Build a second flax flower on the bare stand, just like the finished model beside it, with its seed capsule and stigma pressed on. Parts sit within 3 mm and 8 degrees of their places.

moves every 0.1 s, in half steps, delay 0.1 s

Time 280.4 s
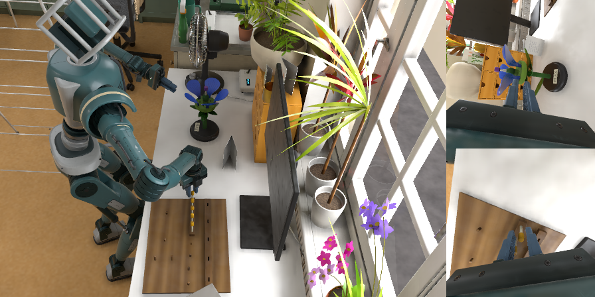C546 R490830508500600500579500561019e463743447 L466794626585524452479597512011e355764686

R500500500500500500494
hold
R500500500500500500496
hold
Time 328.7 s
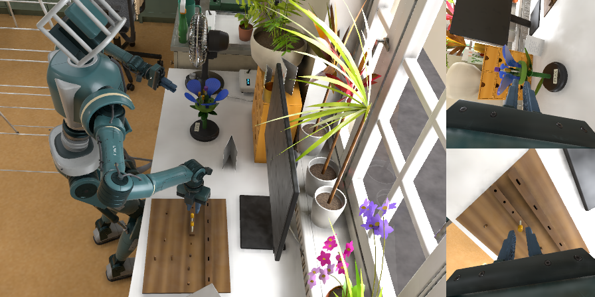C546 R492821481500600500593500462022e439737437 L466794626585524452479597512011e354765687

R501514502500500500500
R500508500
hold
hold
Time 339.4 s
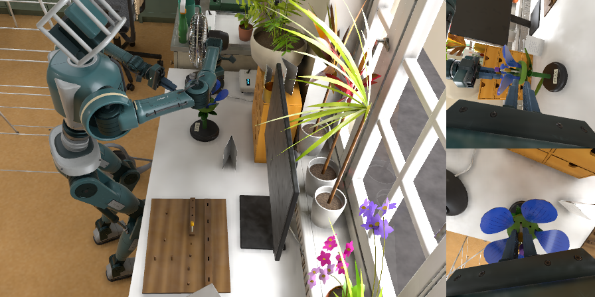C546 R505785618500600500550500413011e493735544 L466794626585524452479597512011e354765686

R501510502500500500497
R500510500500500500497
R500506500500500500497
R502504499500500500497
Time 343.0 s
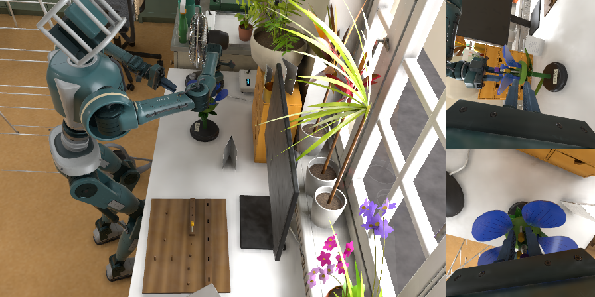C546 R505792618500600500550500413022e493738544 L466794626585524452479597512011e354765686

R502486499
R503474500
R503464500
R500454503
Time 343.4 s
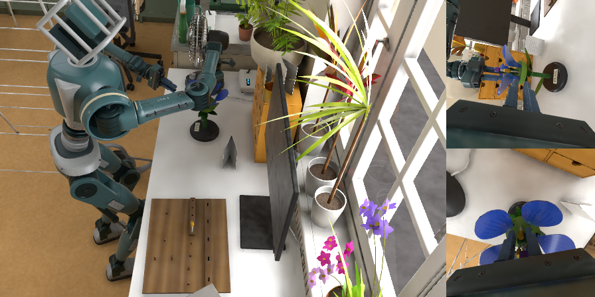C546 R505789618500600500550500413022e493737544 L466794626585524452479597512011e354765686

R498444501
R497432492
R494430479500502500500
R492456449500506500500
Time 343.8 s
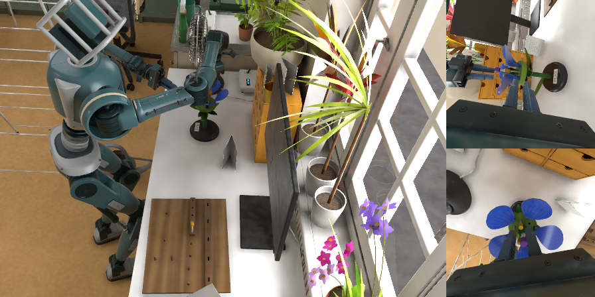C546 R505776618500600500550500413022e492731544 L466794626585524452479597512011e354765686

R490486420500510500500
R486502408501512502500
R483508408500512503500
R481510407498512501500
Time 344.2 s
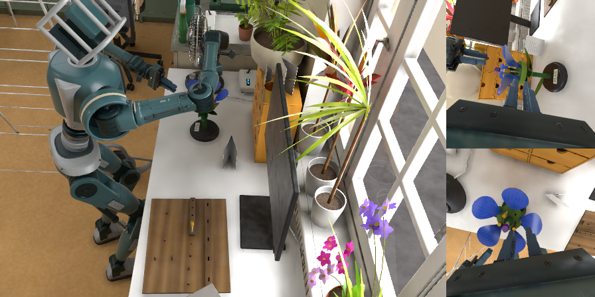C546 R503771603500600501544501410022e497728529 L466794626584524452479597512011e354765686

R479510408498512501500
R478510407498512501500
R479512411498512501500
R484518412498512501500
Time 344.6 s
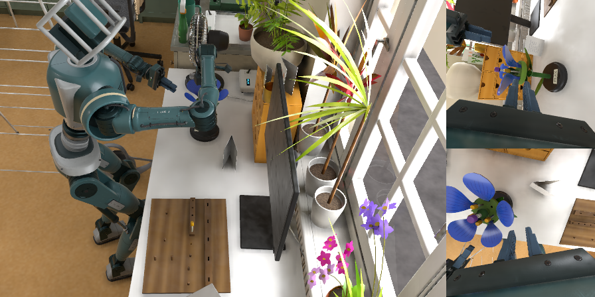C546 R498772583501600501536500407022e499730508 L466794626584524452479597512011e354765686

R491526412498512501500
R495532409500510500500
R495532406500510500500
R493530408500512503500
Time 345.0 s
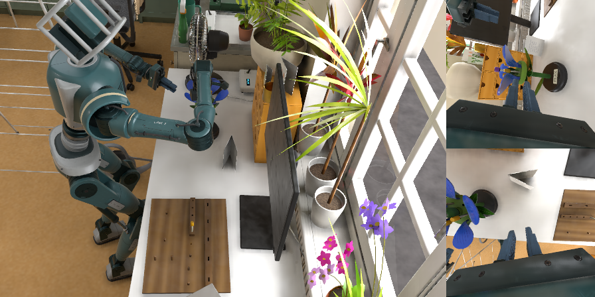C546 R496777564501600501528500404022e496734489 L466794626584524452479597512011e354765686

R491528412498510501500
R493532410498510501500
R497534412500510500500
R499532411500512500500
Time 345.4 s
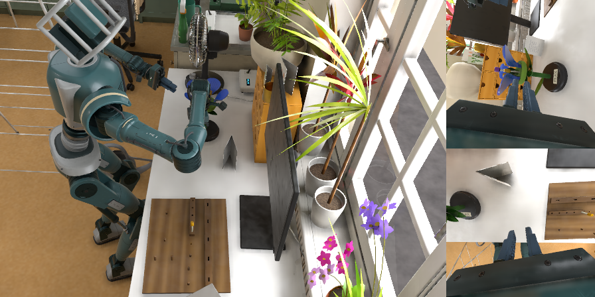C546 R494784544500600501520501402022e486738469 L466794626584524452479597512011e354765686

R499526411498512501500
R499522411498510501500
R497524410500510500500
R497526410500510500500
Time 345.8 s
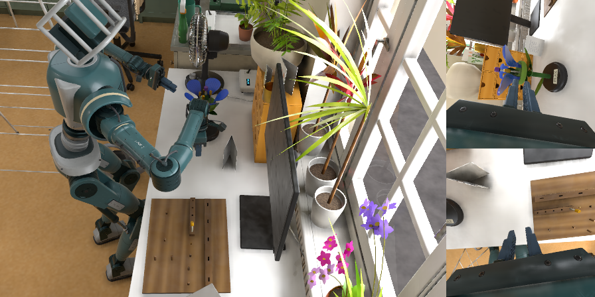C546 R494790527500600501513501401022e471740452 L466794626584524452479597512011e354765686

R497528410497510500500
R499526408497510500500
R499526408500510500500e418498464
R498528407500512500500
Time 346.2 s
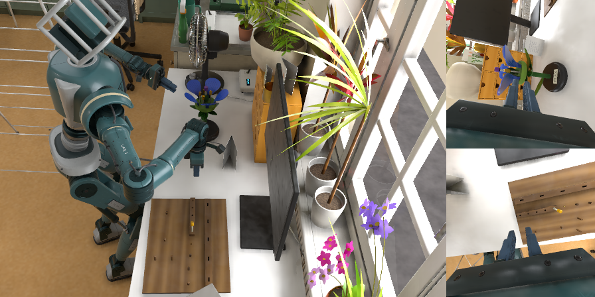C546 R493796507500600500505500400022e453738441 L466794626584524452479597512011e354765686

R498530407500512500500
R498528407500510500500e432494483
R499530411500510500500
R499540426499508498500
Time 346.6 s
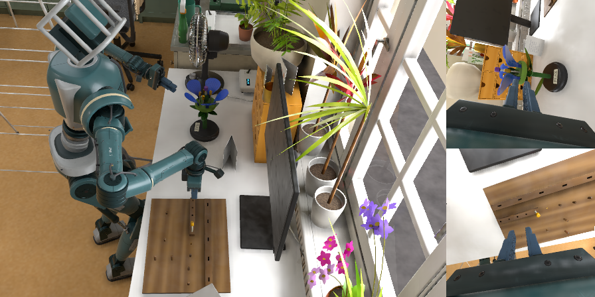C546 R493802484500600501496501400022e436738436 L466794626585524452479597512011e354765686

R499552448497506500500
R501558474
R500560493
R499552498e516508501
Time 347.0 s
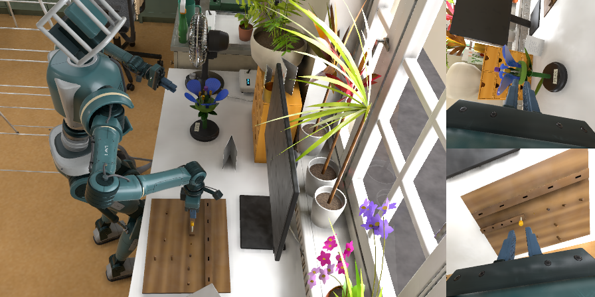C546 R492813472500600500491500400022e432736436 L466794626585524452479597512011e354765686

R500540500
R501528502
R497518500
R497508500
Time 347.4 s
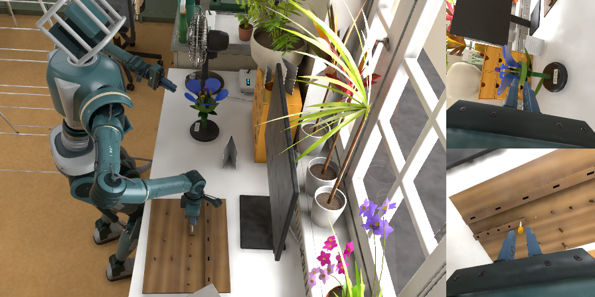C546 R492822472500600500491500400022e435737436 L466794626585524452479597512011e354765686

R500502500
hold
hold
hold
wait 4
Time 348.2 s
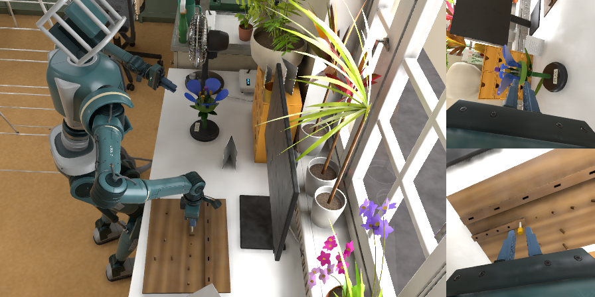C546 R492824472500600500491500400022e435737436 L466794626585524452479597512011e354765686

R501504502
R500508503
R498514501
R499518498
R499520498
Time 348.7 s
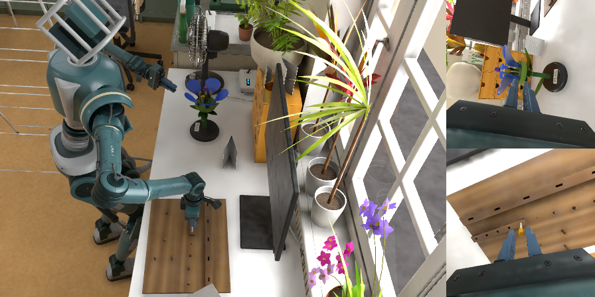C546 R492825472500600500491500400022e436737436 L466794626585524452479597512011e354765686

R500520500
R501516502
R501512502
hold
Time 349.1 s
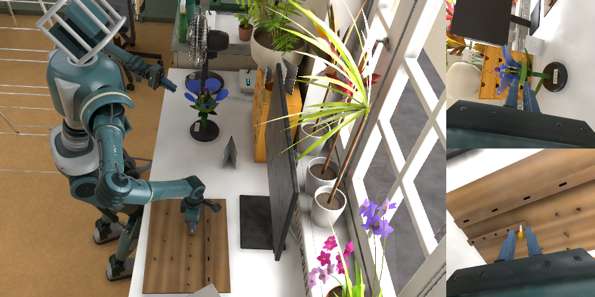C546 R492829472500600500491500400022e439737437 L466794626585524452479597512011e354765686

hold
hold
R501500502500500500494
hold
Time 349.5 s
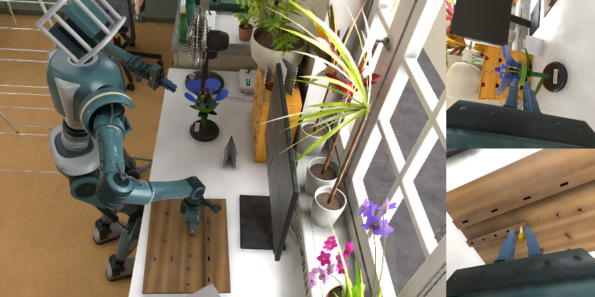C546 R492830472500600500491500400022e439737437 L466794626585524452479597512011e354765686

R500500500500500500494
R500500500500500500494
hold
R500500500500500500497
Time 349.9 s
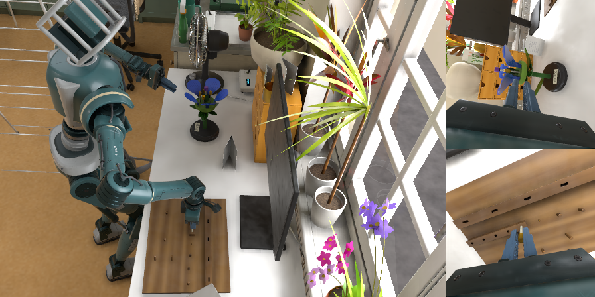C546 R492830472500600500491500400011e439737437 L466794626585524452479597512011e354765686

hold
R500500500500500500497
R500500500500500500497
R500500500500500500497
R500500500500500500497
R500500500500500500497
R500500500500500500497
R500498500500500500497
R500496500500500500497
R500492500500500500497
R500490500500500500497
R499490498500500500497
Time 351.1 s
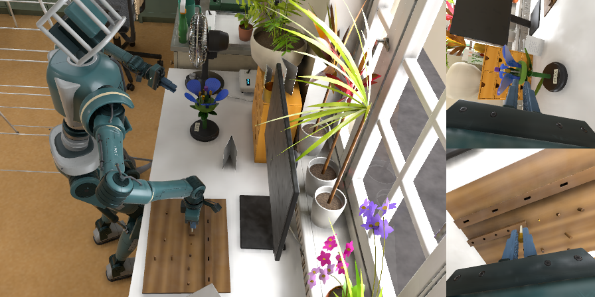C546 R492829472500600500491500400011e439737437 L466794626585524452479597512011e354765686

R497488500500500500497
R500486500500500500497
R500486500500500500497
R500486500500500500497
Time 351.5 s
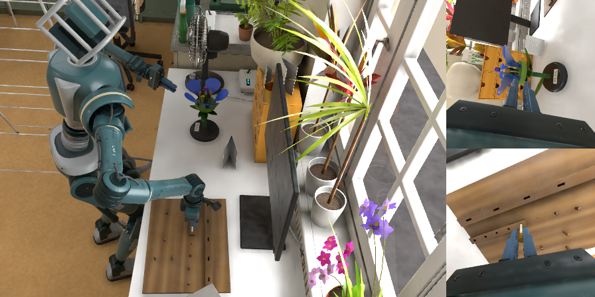C546 R492826472500600500491500400011e437737436 L466794626585524452479597512011e354765686

R501486502501500502497
R503482500501500502497
R500474497500500500497
R500466503500502500497e480504497
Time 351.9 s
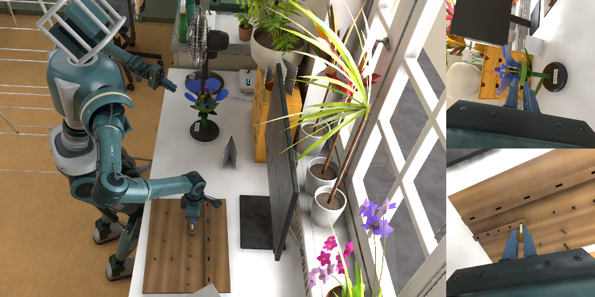C546 R492823472500600500491500400011e436737436 L466794626585524452479597512011e354765686

R500456513500502500497
R502452526500504500497
R507454542500508500497
R507456560500510500497
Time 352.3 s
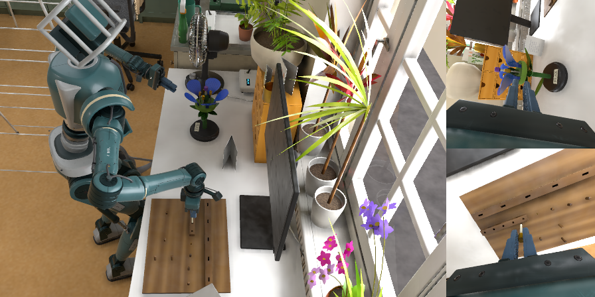C546 R493814475500600500489500401011e433737436 L466794626585524452479597512011e354766687

R509452573500512500497
R510450580500514500497
R508452584500514500497
R506450585501514502497
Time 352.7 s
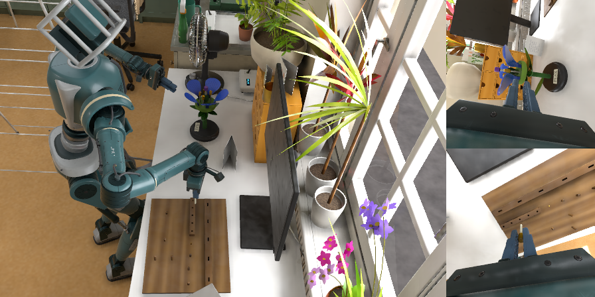C546 R495803490501600500480500402011e442738438 L466794626585524452479597512011e354766687

R507448582501514502497
R507450582500514500497e575498534
R509454588500514500497
R511458592500514500497e585490554
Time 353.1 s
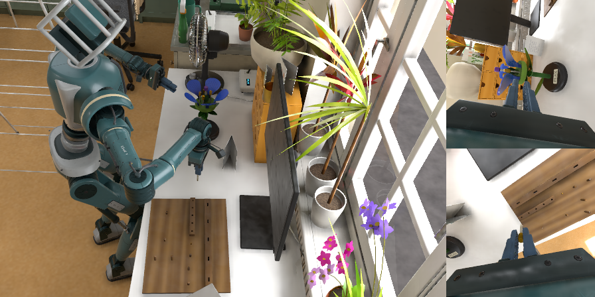C546 R496792509500600500470500405011e458740444 L466794626585524452479597512011e354766687

R511458592501512502497
R511460592502512499497e576486565
R507464592500512500497 Le500506503
R506466595500512500497e567480580
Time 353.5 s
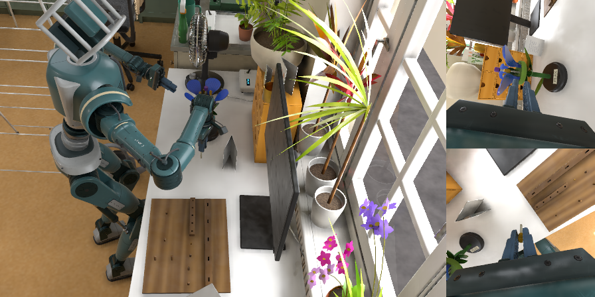C546 R498784526500600500462500408011e476737457 L466794626585524452479597512011e354764686

R508466591500512500497
R511462592502512499497
R509466588501512502497
R511464589500512500497e535474586
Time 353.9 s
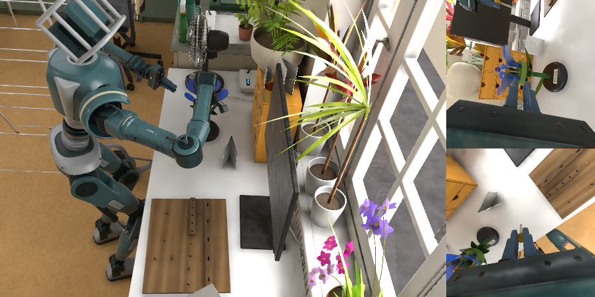C546 R500775549500600500452500412011e490733475 L466794626585524452479597512011e354765686

R514464592502514499497
R513464590502514499500
R508462591502512499497
R507470592500512500497
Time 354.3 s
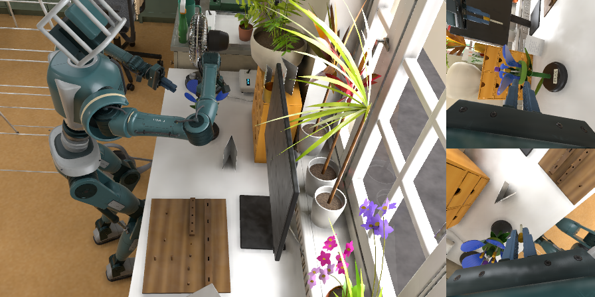C546 R503767569500600500443500418011e497728495 L466794626585524452479597512011e354766686

R507480597500510500497
R510488600502510499497
R510492600502508499497
R507504592502508499497
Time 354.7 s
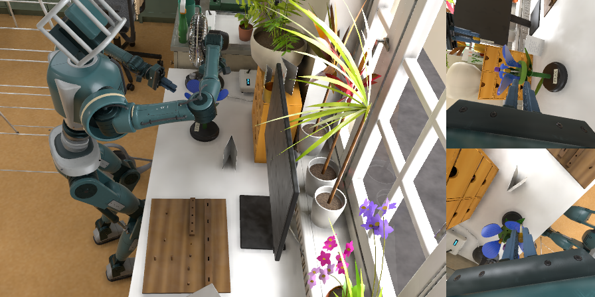C546 R505762591500600500437500423011e498724517 L466794626585524452479597512011e354766686

R502522586500508500497
R498544564500506500497
R498562534502502499497
R498568511502500499497
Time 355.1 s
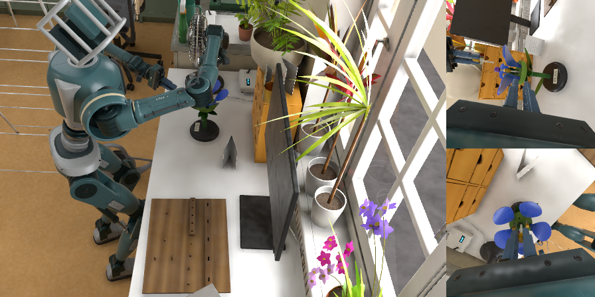C546 R505766609499600499432499426011e495725535 L466794626585524452479597512011e354766686

R498560504502500499497
R500548503502500499497
R500540500500500500497
R499532498500500500497
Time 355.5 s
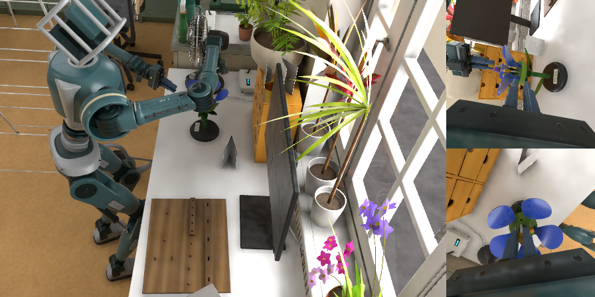C546 R505779611500600500432500426011e496731535 L466794626585524452479597512011e354766686

R500520500
R500508500500500500497
R500502500
R500500500500500500497
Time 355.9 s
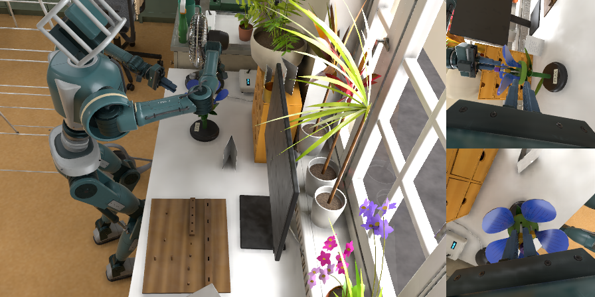C546 R505784611500600500432500426011e496733535 L466794626585524452479597512011e354766686

R500500500500500500497
R500500500500500500497
R500500500500500500497
R500500500500500500497
R500500500500500500497
R500500500500500500497
R500500500500500500497
R500502500500500500497
R500506500500500500497
R500508500500500500497
R502510499500500500497
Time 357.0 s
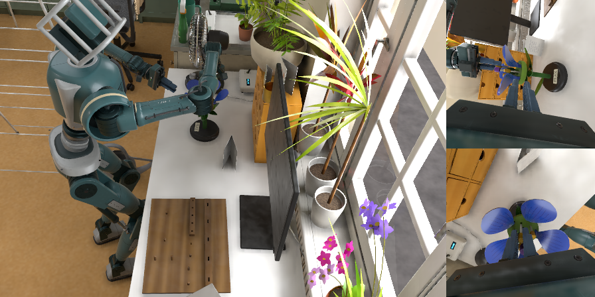C546 R505785611500600500432500426011e496734535 L466794626585524452479597512011e354766686

R502510499500500500497
R499510498500500500497
R499508498500500500497
R500506500500500500497
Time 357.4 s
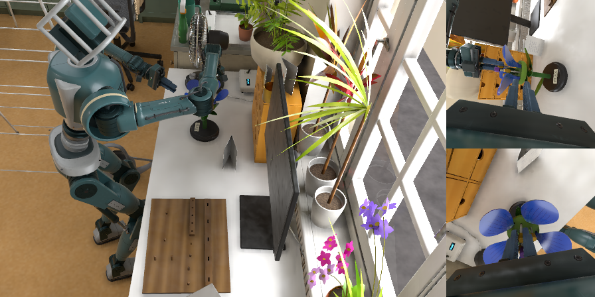C546 R505787610500600500432500426011e496735535 L466794626585524452479597512011e354766686

R500506500500500500497
R500504500500500500497
R500504500500500500497
R500502500500500500497
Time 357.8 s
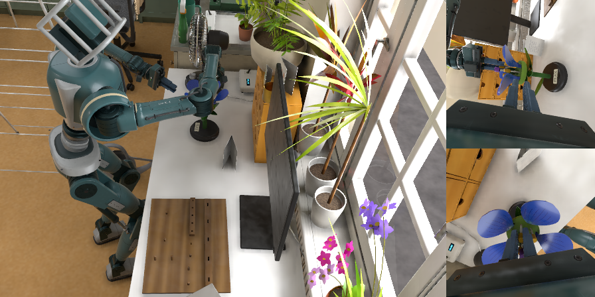C546 R505788610500600500432500426011e496735535 L466794626585524452479597512011e354766686

R500502500500500500497
R500502500500500500497
R502504499500500500497
R502502499500500500497
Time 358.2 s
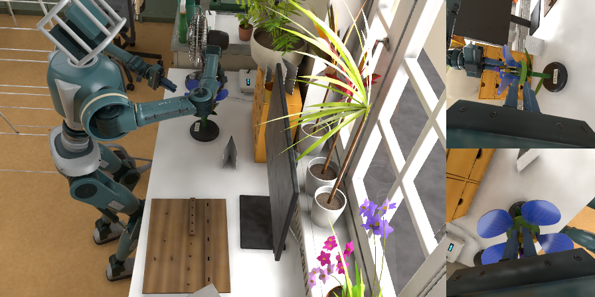C546 R505788610500600500432500426011e496736535 L466794626585524452479597512011e354766686

R500502500500500500497
R500504500500500500497
R500506500500500500497
R500506500500500500497
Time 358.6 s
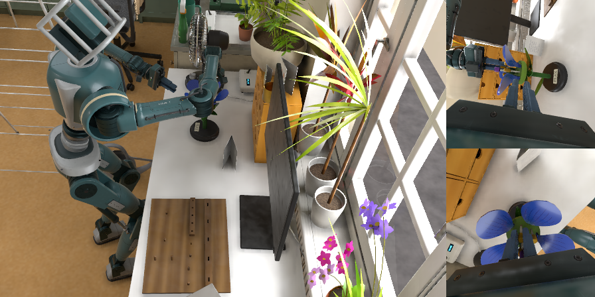C546 R505789610500600500432500426011e496736534 L466794626585524452479597512011e354766686

R500506500500500500497
R501506502500500500497
R501508502500500500497
R501508502500500500497
